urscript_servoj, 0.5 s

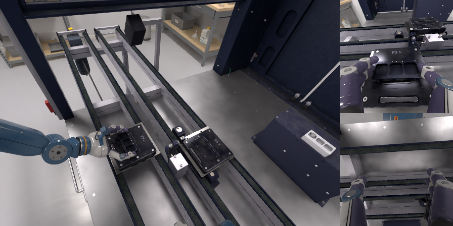R joints 141 -12 51 9 -88 -82, 632 -112 268, 0 0 -100, 1 100 0, 126, tips 0 -75 146, 12 74 147, -12 74 147. L joints 162 21 123 12 23 52, 640 290 194, 86 1 -51, -5 -99 -10, 89, tips 0 55 145, 12 -46 146, -12 -56 146. Torso joints 576. Camera 549 -55 759, 42 52 -74, 85 -52 11
servoj([2.4609, -0.2099, 0.8933, 0.1587, -1.5341, -1.4305]) # right
rq_move(0) # right
set_thumb([0.000, -0.075, 0.146]) # right
set_index([0.012, 0.074, 0.147]) # right
set_middle([-0.012, 0.074, 0.147]) # right
servoj([2.8291, 0.3672, 2.1456, 0.2135, 0.3952, 0.9016]) # left
rq_move(75) # left
set_thumb([0.000, 0.055, 0.145]) # left
set_index([0.012, -0.046, 0.146]) # left
set_middle([-0.012, -0.056, 0.146]) # left
set_torso([0.576])

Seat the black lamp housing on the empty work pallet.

servoj([2.8214, 0.3729, 2.1488, 0.2030, 0.4050, 0.9064]) # left
rq_move(103) # left
set_thumb([0.000, 0.051, 0.145]) # left
set_index([0.012, -0.048, 0.147]) # left
set_middle([-0.012, -0.047, 0.146]) # left
